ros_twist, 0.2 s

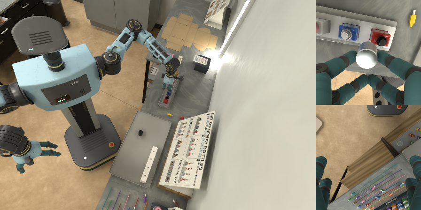R 357 -202 399, 0 0 -100, 0 100 0, 112, tips 19 -66 131, 19 66 131, -19 66 131, -19 -66 131. L 167 570 158, 1 -1 -100, 77 -64 1, 22, tips 19 17 131, 19 -21 132, -19 -6 127, -19 5 127. Base. Camera 711 15 1198, -37 35 -86, 51 85 13

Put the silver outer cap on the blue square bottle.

right_twist: {linear: {x: -0.002, y: 0.002, z: 0.001}, angular: {x: 0.00, y: 0.00, z: 0.00}}
right_gripper: {position: 0.112}
right_thumb: {thumb_x: 0.000, thumb_y: 0.000, thumb_z: 0.000}
right_index: {index_x: 0.000, index_y: 0.000, index_z: 0.000}
right_middle: {middle_x: 0.000, middle_y: 0.000, middle_z: 0.000}
right_ring: {ring_x: 0.000, ring_y: 0.000, ring_z: 0.000}
left_twist: {linear: {x: -0.065, y: 0.076, z: -0.062}, angular: {x: 0.00, y: 0.00, z: 0.00}}
left_gripper: {position: 0.007}
left_thumb: {thumb_x: 0.000, thumb_y: 0.000, thumb_z: 0.000}
left_index: {index_x: 0.000, index_y: 0.000, index_z: 0.000}
left_middle: {middle_x: 0.000, middle_y: 0.000, middle_z: 0.000}
left_ring: {ring_x: 0.000, ring_y: 0.000, ring_z: 0.000}
cmd_vel: {linear: {x: 0.000, y: 0.000}, angular: {z: 0.00}}
